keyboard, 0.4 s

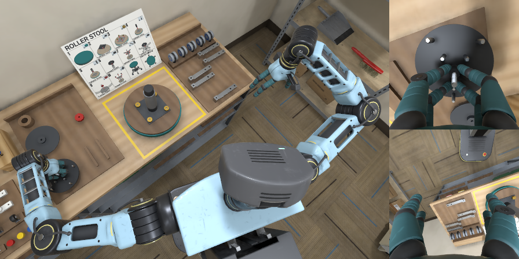R 341 673 438, 0 100 0, -95 0 -32, 112, tips 19 -66 131, 19 66 131, -19 66 131, -19 -66 131. L -514 1018 163, 0 100 0, -93 0 -36, 9, tips 19 13 130, 19 -12 131, -19 -9 130, -19 9 129. Base. Camera 1861, 8 93 35, 100 -9 0

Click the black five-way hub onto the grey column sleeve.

L> d32 r38 w27 e10 x9
